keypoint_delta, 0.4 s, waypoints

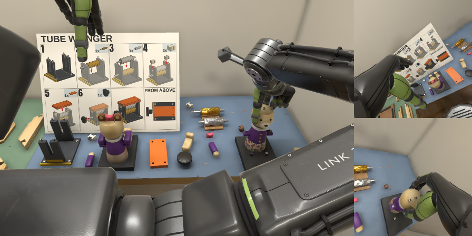R 227 414 543, 0 100 1, 67 -1 74, 50, tips 15 12 124, 24 76 125, 6 77 125, -10 43 56, -22 42 51. L -158 185 457, 0 100 0, 4 0 -100, 96, tips 15 12 123, 21 -106 124, 4 -106 125, -13 -107 122, -28 -104 102. Camera 546, 0 62 78, 100 0 0

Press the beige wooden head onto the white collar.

R500497501510499509491500488t504533493i498484496m500484496r500499500l500500500 L501500502500501499500501499
